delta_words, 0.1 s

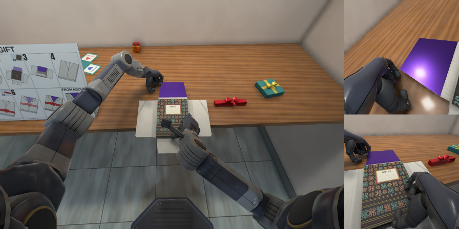R 23 546 330, -41 83 37, 57 -9 82, 31, tips 16 15 108, 16 78 108, 6 44 74, -10 40 66, -21 39 59. L -79 559 574, 19 97 -15, -60 -1 -80, 18, tips 17 -24 107, 17 -70 107, 6 -44 74, -10 -41 66, -21 -39 60. Base. Head 0 54. Camera 558, 0 81 59, 100 0 0

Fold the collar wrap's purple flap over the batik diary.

R down 1 tipaway 0 open 1t499499501i500500500m500500500r500500500l500500500 L right 9 down 1 near 7 open 1t500501500i500500500m500500500r500500500l500500500 B500500500
